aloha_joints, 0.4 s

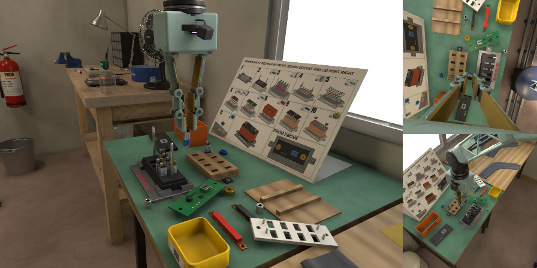R joints 12 47 88 0 44 -102, 889 -175 135, 2 0 -100, -100 0 -2, 15. Torso joints 155. Camera 620 -735 325, 46 82 -34, 88 -48 2
[0.202, 0.818, 1.540, 0.002, 0.761, -1.772, 0.09, 0.155]

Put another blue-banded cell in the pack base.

[0.222, 0.748, 1.713, -0.002, 0.681, -1.790, 0.05, 0.155]
